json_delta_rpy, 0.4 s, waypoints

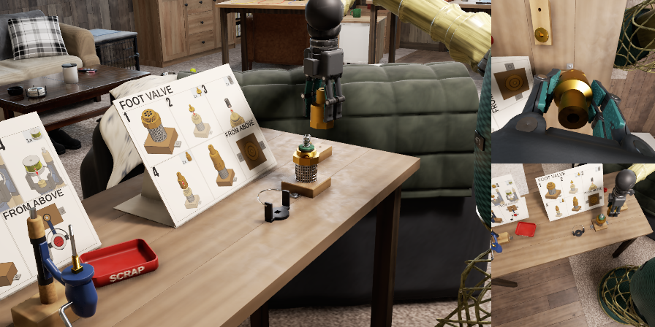R 522 -155 987, 0 0 -100, -68 74 0, 55. Base. Camera 595 1180 1382, 8 -93 -37, -100 -7 -3

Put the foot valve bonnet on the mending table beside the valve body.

{"arm": {"position": {"x": -50.5, "y": -50.6, "z": -73.4}, "rotation": {"roll": -0.3, "pitch": 0.5, "yaw": -26.2}, "grip": 0.40}}
